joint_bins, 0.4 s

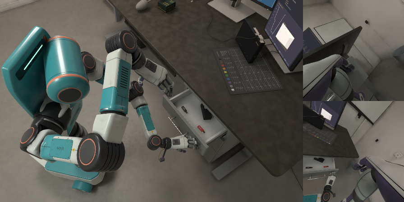R joints 135 12 -70 100 -94 109 -94, 478 70 556, 0 0 -100, 100 0 0, 93, tips 15 -10 122, 21 103 119, 4 105 123, -13 105 119, -28 101 98. L joints 50 19 -71 80 -41 -70 98, 681 73 22, 62 16 -76, -74 -20 -64, 69, tips 15 -5 122, 21 -90 123, 4 -89 123, -13 -91 119, -29 -91 104. Torso joints 156. Camera 574 -410 1185, -13 54 -83, 98 22 -1

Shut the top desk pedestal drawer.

128 128 128 128 128 128 128 255 128 128 128 128 128 128 128 128 128 128 128 128 128 128 128 144 135 139 89 134 172 139 190 128 128 128 128 128 128 128 128 128 128 128 128 129 129 128 128
